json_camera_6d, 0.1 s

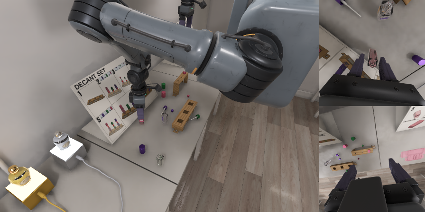R 144 -427 989, 0 77 64, 46 -56 68, 94. L -89 35 851, -1 77 64, 6 63 -77, 42. Camera 1440, 0 -77 -64
{"right": {"position": [0.144, -0.427, 0.989], "rotation": [-0.886, -0.300, 0.354, 0.464, -0.564, 0.683], "gripper": 0.094}, "left": {"position": [-0.089, 0.035, 0.851], "rotation": [0.998, -0.031, 0.055, 0.062, 0.635, -0.770], "gripper": 0.042}}

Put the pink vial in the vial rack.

{"right": {"position": [0.144, -0.427, 0.989], "rotation": [-0.886, -0.300, 0.354, 0.464, -0.564, 0.683], "gripper": 0.094}, "left": {"position": [-0.089, 0.035, 0.851], "rotation": [0.998, -0.031, 0.054, 0.062, 0.635, -0.770], "gripper": 0.038}}
